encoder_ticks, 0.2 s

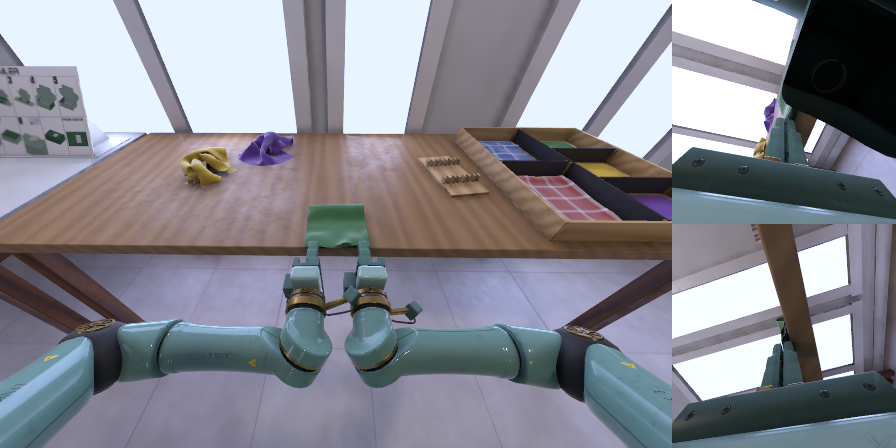R joints 67 25 -88 117 -4 -111 36, 588 -59 12, 100 0 -3, -3 6 -100, 2. L joints 69 24 -90 116 -3 -112 37, 588 49 11, 100 -1 -3, -3 -5 -100, 2. Torso joints 129. Base. Head 0 42. Camera 255 0 384, 74 0 -67, 0 -100 0
2815,2333,1048,3384,1999,789,2460,2,2838,2318,1022,3372,2017,779,2474,2,129,0,0,2048,2048,2525

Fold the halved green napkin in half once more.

2813,2333,1047,3382,2001,791,2460,4,2837,2318,1022,3372,2016,779,2474,5,128,0,0,2048,2049,2526
